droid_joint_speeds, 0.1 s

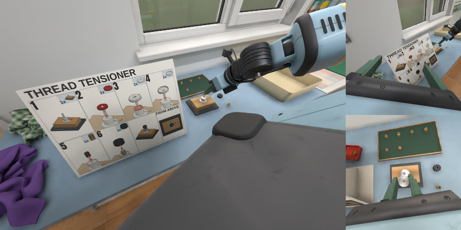R joints 57 122 -38 141 -113 41 65, 398 -453 881, 54 -11 -83, -20 -98 0, 29. L joints 89 57 -15 143 -97 64 3, 422 147 1109, 59 -76 -28, -79 -47 -38, 110. Torso joints 305. Base. Head -42 50. Camera 202 -52 1201, 48 -43 -76, -67 -74 0

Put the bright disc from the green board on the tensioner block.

[-0.09, -0.10, 0.10, -0.11, 0.02, 0.05, -0.05, 0.83, 0.01, -0.01, -0.01, 0.00, -0.01, 0.00, 0.00, 0.00, 0.000, 0.000, 0.000, 0.00, 0.00, 0.00]
